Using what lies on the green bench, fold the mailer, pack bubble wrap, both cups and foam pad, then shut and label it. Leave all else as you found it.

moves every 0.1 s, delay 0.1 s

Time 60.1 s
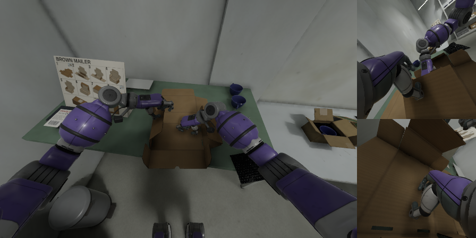C551 R513639338501600500404501527024t517520607i516574607m506543575r490540566e574589272 L486600338545588512415547477024t517480606i516425608m506456575r490460566e412585266 E500551

L499501502
hold
Ri498508504 L500501501t500501500
Lt501501500
hold
R501501500 L499491502500501501500
R501492500 L497473503498502504500
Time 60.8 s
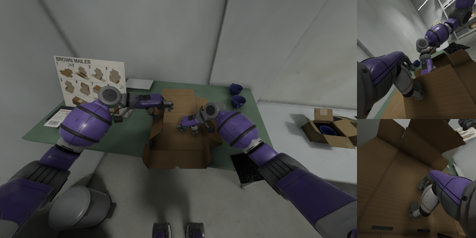C551 R513638338501600500404501527024t517520607i516574608m506543575r490540566e574589272 L486599338545589512414546478025t517480606i516425608m506456575r490460566e412585266 E500551

R494484497499502499500 L489465510497503508500
R483481493500505499500i500500499 L478475520496505512500
R474481489500507500500i501494497 L469487527494506514500t500500501
R472482488500508500500i501494497 L467497529494506514500t499500501
R478486491500507500500i501496498 L473510528495506514500t499500500
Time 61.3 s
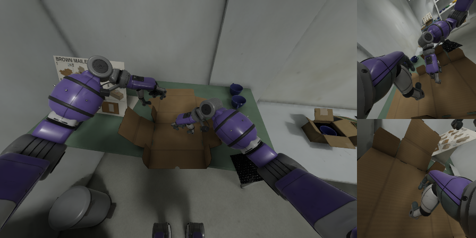C551 R505630334502600500406502534026t517520607i516577609m506543575r490540566e573590271 L475589347529596502406529482025t518480607i516426608m506456575r490460566e412573278 E500551

R489493496 L481526526495506514500
Ri500499500 L489536523495505514500
Ri500499500 L493538520495505514500
L495531514496504512500
L497519507498503507500
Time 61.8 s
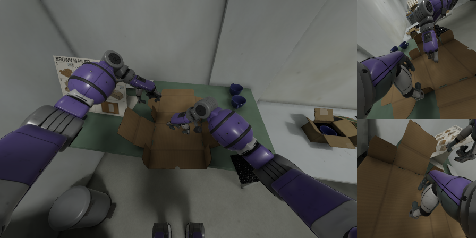C551 R501627333502600500408502538024t517520607i516574608m506543575r490540566e571591271 L466605359503599490400502491025t517480606i516426608m506456575r490460566e426561294 E500551

L498508503500501503500
hold
hold
hold
L500501500
hold
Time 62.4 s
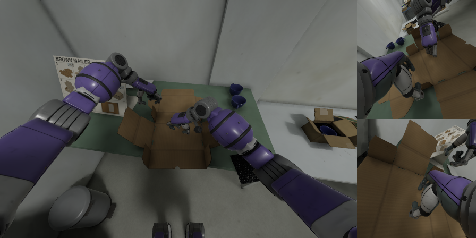C551 R501627333502600500408502538024t517520607i516574608m506543575r490540566e571591271 L465607360500599490400499492025t517480606i516426608m506456575r490460566e428561295 E500551

L500501499
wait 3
Lt500500501i500499502
Lt501504508i500493510m499499511r500501505
Lt503515515i501481516m498491531r499499524
Lt499525515i503476513m498462546r497473550
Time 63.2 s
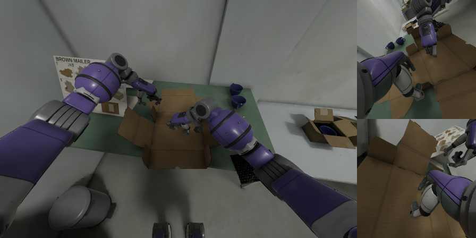C551 R501627333502600500408502538024t517520607i516574608m506543575r490540566e571591271 L465607359500599490400499492036t518486615i516415620m506456589r490462575e427561295 E500551

Lt498526508i504482506m498441536r497445549
Lt498516502i504492501m500449517r498438526
Lt499506499i502495499m500476501r500460504
Lt499502499i501497499m500491499r501482497
Lr500494499
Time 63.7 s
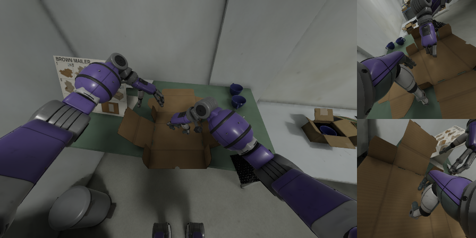C551 R501627333502600500408502538024t517520607i516574608m506543575r490540566e571591271 L465607359500599490400499492096t516511623i521395624m504396625r488395622e427561295 E500551

Rt500500501i500501502
Rt501495508i500507510m500501511r500499505
Rt501485515i501519516m499509531r500501524
Rt500475515i503525513m498538546r498527550
Rt499476508i504519506m498559537r498555548
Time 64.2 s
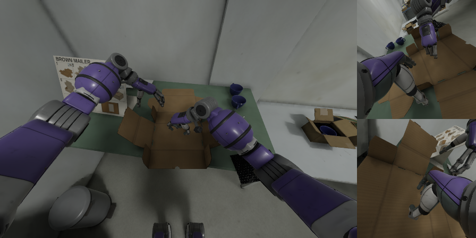C551 R501627333502600500408502538055t518504622i517594624m505555609r489543596e571591271 L465607359500599490400499492096t515512623i521394624m504393625r487393622e427561295 E500551

Rt499485501i504508501m499551517r498563526
Rt498493498i502504499m500524501r500534506
Ri501503499m500509499r500516498
Rr500507498
hold
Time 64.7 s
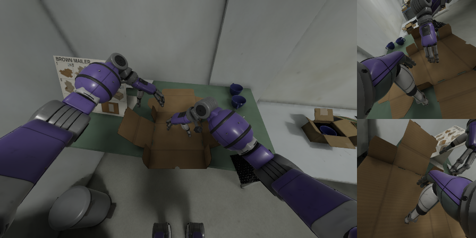C551 R501627333502600500408502538096t515489623i521605624m504605625r487603623e571591271 L465607359500599490400499492096t515512623i521394624m504393625r487393622e427561295 E500551

Rt500499500
hold
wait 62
R500502500 Lt500498501i500502501m500501500r500501500
R500510499 L501504500498500500500t500488502i500510501m500506500r500506500
R500518499 L502507500496500500500t500483501i500515501m500512500r500512500
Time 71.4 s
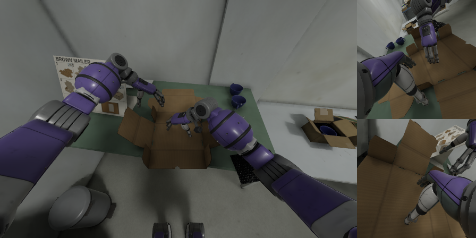C551 R501628333502600500408502538096t515487623i521606624m504606625r487607621e571591271 L465607359500599489400499492096t515511623i521395625m504394625r487394622e427561295 E500551

R500519499 L502506501i500512500m500512500r500511500
R500514500 Lt500490500i500510500m500512500r500511500
R500509500 Lt500489500i500512500m500512500r500511500
R501510500m500501500 Lt500486500i500512500m500512500r500511500
R501511500 Lt500488500i500511500m500512500r500511500
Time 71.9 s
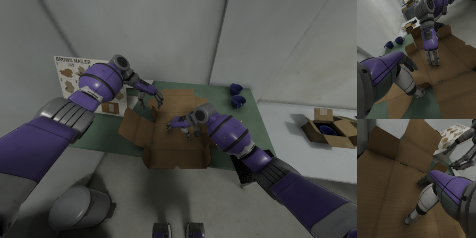C551 R501634333500600501408500538096t515487623i521606624m504605625r487607621e570592270 L466609360500599486400499492054t515486624i521420625m504416625r487415622e430560296 E500551

R501511500 L499503500t500490500i500512500m500512500r500512500
R501511499m499503501 L499512499t500491500i500512500m500512500r500512500
L499523498t500491500i500512500m500512500r500513500
R501510499m498504502 L500527498t500491500i500512500m500512500r500513500
L500525499t500490500i500506500m500512500r500513500
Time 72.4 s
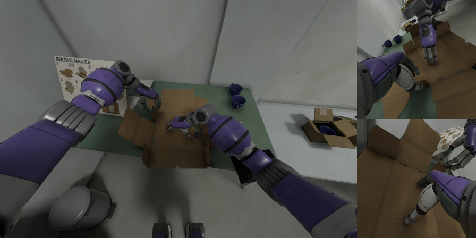C551 R501635334499600502408498538096t515487623i521606624m505604624r487607621e570593269 L465615359500599486400499492023t515473625i521436626m504433625r487432622e431562296 E500551

Rt500501500 L500517499t500496500i500505500m500505500r500506499
Rm498505501 L500510500t500496500m500504500r500504499
L499505501t500497499i500504499m500501499
Rm498506501 L499502501t501489497i500507498m500504499
Rt500501500m497506501 Lt500498500i500501500m500501500
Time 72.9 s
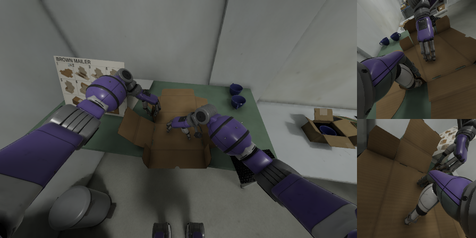C551 R501635334498600502408498538096t515487622i521606624m505604625r487607621e570593269 L465622358500599486400499492003t515463624i521446625m504443625r487442621e432565295 E500551

Rt500502500m497507501 L500500501t500494498i500504499m500502500r500503500
Rt500503500 Lt500494498i500505498m500502499r500506500
Rt500503501 Lt502484494i499509496m500504498
Rm497508501 Lt504473486i499515492m501507496r501505498
Rt500499501 Lt505466481i499518491m501509496r501507497
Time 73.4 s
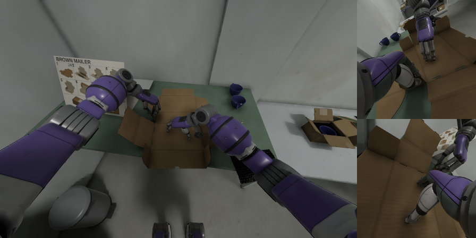C551 R501635333498600502408497538096t515490623i521606624m504607626r487607621e570593269 L466622358500599486400499492000t515460623i521448624m504445624r487445622e432565295 E500551

Rt500499500
Rm498503500 Li498519491m500509496r501507497
Rm498502500 L499502502
L498503500504500501500
Rm499501500 L498504495511500501500
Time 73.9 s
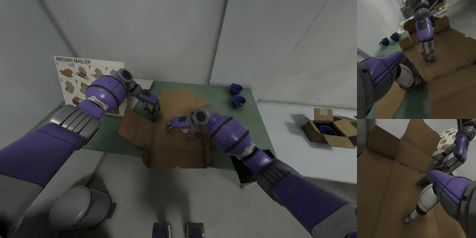C551 R501635334498600502408498538096t515490623i521606624m503610625r487607621e570593269 L466622358500599489400499493000t515459623i521448624m504446624r487445622e431566294 E500551

Rm499500500 L498503491517499500500e460524468
L499503488519499500500
Rt501500500m499499501 L499503486519500500500
Rt501502500m499499501 L500504486519500500500
Rt501503500m500498501 L500505486518500499500
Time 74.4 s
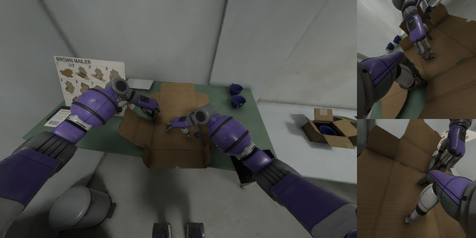C551 R500635334499600502408498538096t515489623i521606624m503609624r487607621e570593269 L466622353500598521400501492000t514459623i521448624m504446624r487445622e413576277 E500551

Rm500497502 L500506485516500499500
Rt501503501 L501506485511500500500
Rt501503501m499496502 L502507484505500500500
Rm499495502 L502509484499500500500
L500512484494500500500
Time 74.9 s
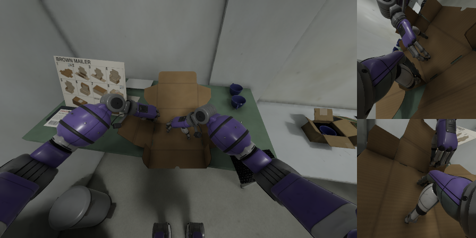C551 R500635334499600502408498538096t516490623i521606624m504609624r487607621e570593269 L466623347500593538400503493000t514459623i521448624m504446624r487445621e406580266 E500551

Rt500503501m499494503 L500514484490500500500
L500516486489500500500t508467482m501507497
Rm499493503 L500519488489500500500
Rt500502500 L499521489489499500500
Rm499492502 L499521491489499501500
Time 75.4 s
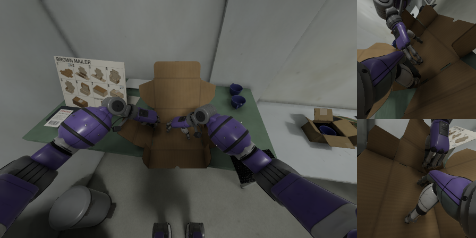C551 R500635334499600502408498538096t515490623i521606624m504609625r487607621e570593269 L467627341501597526400503493000t513459622i521448625m504446624r487445621e406580266 E500551

L499520494490500501500
Rt501503501 L499517497492500500500
Rm500491502 L498513499495501500500t510468482i499520489r501507497
L497510500497501501500
Rm500490502
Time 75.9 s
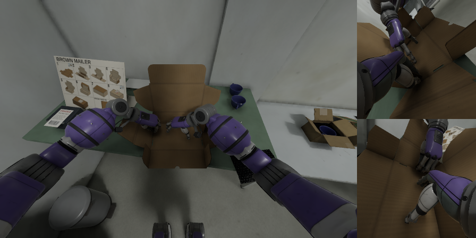C551 R500635334499600502408498538096t515490623i521606624m504608625r487607621e570593269 L467633339501599516400502494000t514459623i520447625m505446624r487446621e409581268 E500551

hold
Rt500502500 Lr501505498
Rm500489502
hold
hold
Rm501488503
hold
hold
Rm500488503
Rm500487503
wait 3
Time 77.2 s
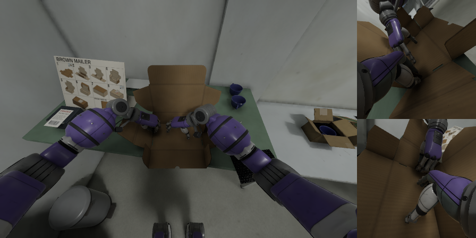C551 R500635334498600502408498538096t515490623i521606624m504607625r487607621e570593269 L467633339501599515400502494000t514459623i520447625m505446624r487446620e409581268 E500551

Rm501487502
hold
Rm501486502
hold
Lt510468482i499521489
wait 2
Rm500486502
hold
Rm500485502
Rt501502501
hold
Rm501485502
hold
Lt510468482m500506498
R504504498
R504494498t500506501i500496501m501480501r500495500
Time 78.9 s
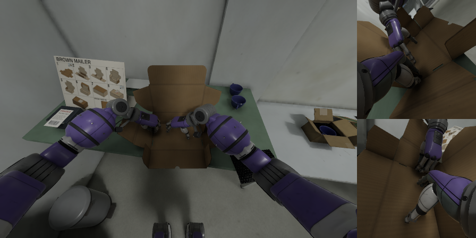C551 R500634334499600502408498538096t516491623i521606624m504605625r487607621e570593269 L467633339501599515400502494000t515459623i521447625m504446624r488446620e409581268 E500551

R507476496t500503502
R511457493t499503501i500496501m500492499r500498500
R518451487503498499500t499506500i500493500m499501499r500495500
R524454480509494498500t499505499i500493500m499503499r500493500
R530464473512492498500t500508500i500490500m499498500r500488500
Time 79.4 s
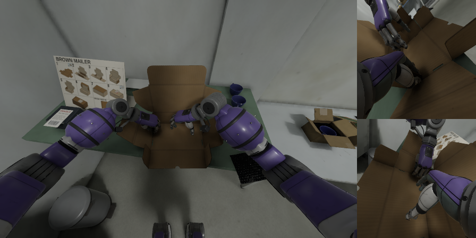C551 R508615328502600507406499535078t515499624i521596625m504589625r487598621e580588269 L467633338501599515400502494000t516459623i521447625m504446624r488446620e409581268 E500551

R533474467513491498500t500511500i500488500m500494500r500487500
R536481462514491499500t500513500i500487500m500488500r500487500
R537488459514491499500t500511500i500488500m500488500r500487500
R535498458513492499500t500510500i500488500m500488500r500488500
R531508461511492499500t500510500i500489500m500495500r500489500
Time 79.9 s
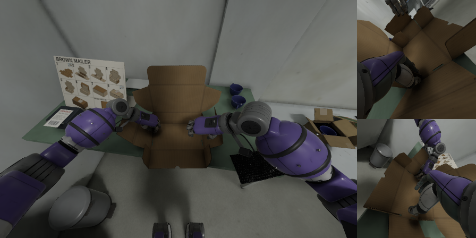C551 R526606309501594533402495520045t515515624i521577625m504575625r487578621e605581247 L467633339501599515400502494000t516459623i521447625m504446624r488446620e409581268 E500551

R521510471508494499500t500508500i500495500m500495500r500495500
R512506484505496499500t500503500i500497500r500496500
R504503494m500499500
Rt500507498i500494499m500498499
Rt500501500i500499500m500499500
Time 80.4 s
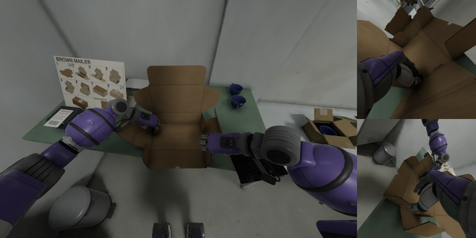C551 R533608301500591541401494513031t515523624i521569625m504570625r488570621e614572235 L467633339501599515400502494000t516459623i521447625m504446624r488446620e409581268 E500551

Ri500501500m500501500r500501500 Lt510469482i498522488
Rt500498501m500501501r500500501
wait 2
R500501501r500500499
hold
R500501501
hold
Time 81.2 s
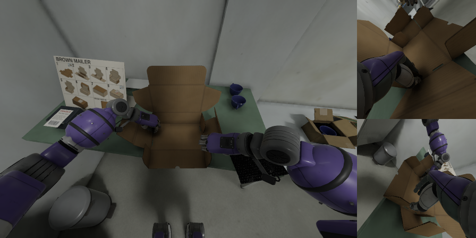C551 R533608301500591541401494513032t515523625i521570625m504570626r487570621e614572235 L467633339501599515400501494000t516459622i521447625m504446624r488446620e409581268 E500551

hold
R502505503502500502500
R503510505504499503500t500504500i500498500m500496499r500498500
R503518508t500505500i500496500m500495499r500496500
R501523511501500501500t500507500i500493500m500493500r500493500
R500524512t500510500i500489500m500490500r500489500e490515500
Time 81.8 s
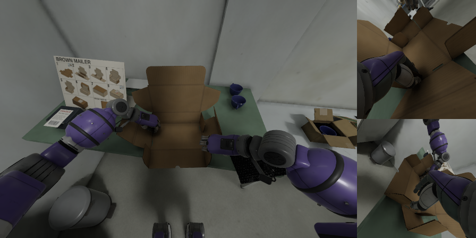C551 R534615305497590544401491512022t515528625i521566625m504565625r487566621e613573233 L467634339500599515400501494000t516458622i521447625m504446624r488446620e409581268 E500551

R499521511t500505500i500495500m500495500r500494500
R499515508t500505500i500495500m500495500r500496500
R500508505t500504499m500498500r500498500
R500504502t501513496i500492498m500496499
Rt500503499i500498499m500499499
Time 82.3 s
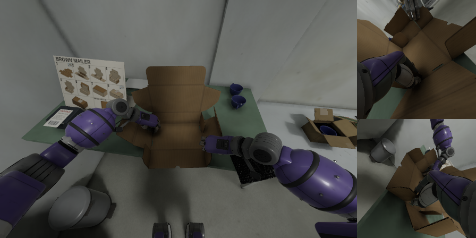C551 R534622308497590544401491512003t515539624i521556625m504557625r487558621e611577234 L467633338500599515400501494000t516458622i521447625m504446624r488446620e409581268 E500551

Rt500498501i500501500m500499500
Rt500501500i500499500r500498500
Rt502518493i499490497m501494498r500494500
Rt504532483i499481492m501490495r500494500 Lt509470483i499523487
Rt505534481i499481491m501488494
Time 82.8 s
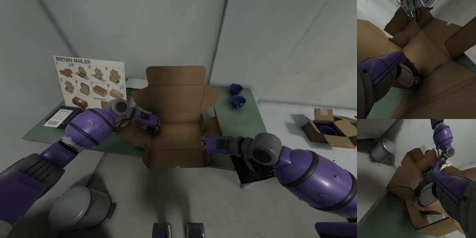C551 R534622308497590544401491512000t515542623i522554624m505556625r487553621e611577234 L467633338500599515400501494000t516458622i520447625m504446624r488446620e409581268 E500551

Ri498481490m500487493r500498500
R500501500
R499502501499500499500i498480490r500499500
R494503503497500492500
R490503505494500486500
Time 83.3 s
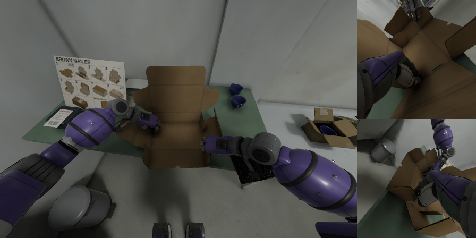C551 R533622308498590543401492512000t515542623i521553624m503556625r487551621e610578234 L467633338500599515400501494000t516459622i520447625m504446624r488446620e409581268 E500551

R489503507491500484500
R490503509489500484500
R492503510488499486500
R493503510487499489500
R495503510485499491500
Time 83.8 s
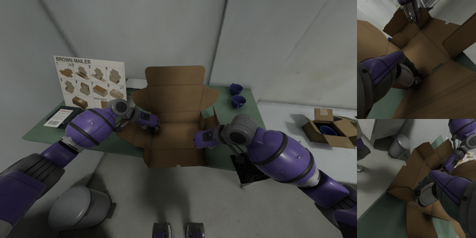C551 R528622311523594526403521508000t515542623i522553624m503556624r487551621e596586255 L467634338500599515400501494000t516458622i520447625m504446624r488447620e410581268 E500551

R496503511484499492500
R498504513483500495500
R500504513482501497500
R501503511484501500500
R501503509487502502500
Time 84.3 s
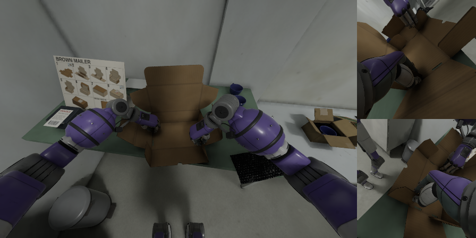C551 R527622315530595501405530500000t515542623i522553624m503556624r487551621e588585267 L467634338500599515400501494000t516458622i520447625m504447624r488448620e409581268 E500551

R502504508489503502500 Lt508470484i499525487r500502499
R504505509490503503500
R507506512493503507500
R510508514496505511500
R513512515499508513500
